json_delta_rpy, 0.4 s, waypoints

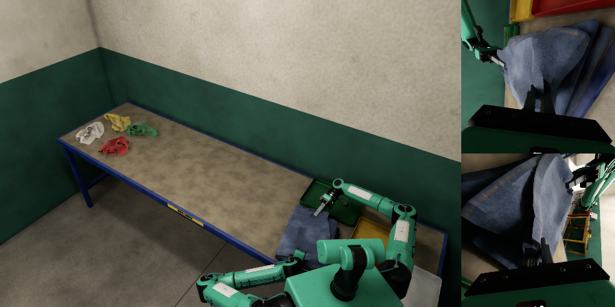R 620 -288 95, -31 77 -56, -21 52 83, 12. L 414 -92 94, 57 -60 -56, -38 41 -83, 10. Base. Camera -347 507 1470, 74 -23 -63, -29 -96 0

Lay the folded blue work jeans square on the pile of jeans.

{"right": {"position": {"x": 0.2, "y": -0.4, "z": -9.8}, "rotation": {"roll": 1.1, "pitch": 0.4, "yaw": 0.5}, "grip": 0.06}, "left": {"position": {"x": -0.5, "y": 2.9, "z": -9.1}, "rotation": {"roll": -0.9, "pitch": -0.3, "yaw": 0.3}, "grip": 0.06}, "base": {"forward": 0.0, "left": -0.1, "turn_left": 0.0}}
